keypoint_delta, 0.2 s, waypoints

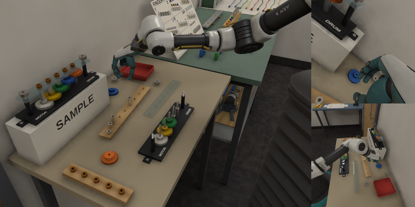R -118 508 873, -5 100 -2, -92 -3 39, 28, tips 16 25 125, 24 68 126, 6 68 125, -10 40 66, -21 39 60. Base. Camera 608, 0 59 81, 100 0 0

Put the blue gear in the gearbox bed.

R465506517498501501501500507t500500500i500500500m500500500r500500499l499500499 B500500500
